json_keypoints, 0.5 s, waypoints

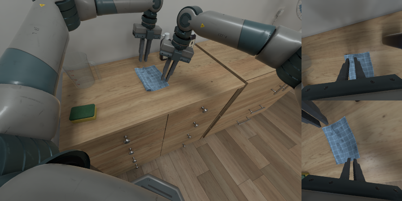R 590 147 54, -11 21 -97, 25 -94 -24, 12. L 679 306 69, -14 15 -98, 66 -72 -20, 19. Camera 127 31 456, 59 24 -77, 38 -92 0
{"right": {"points": [603.5, 121.1, 170.8, 585.7, 161.9, 58.2, 593.8, 132.0, 50.6]}, "left": {"points": [695.7, 288.0, 186.2, 692.3, 291.6, 64.7, 666.6, 319.7, 72.5]}}

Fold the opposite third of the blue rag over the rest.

{"right": {"points": [603.4, 140.2, 162.9, 601.9, 160.1, 43.5, 602.9, 128.3, 42.4]}, "left": {"points": [696.0, 287.4, 185.6, 692.3, 291.6, 64.2, 666.6, 319.7, 72.2]}}
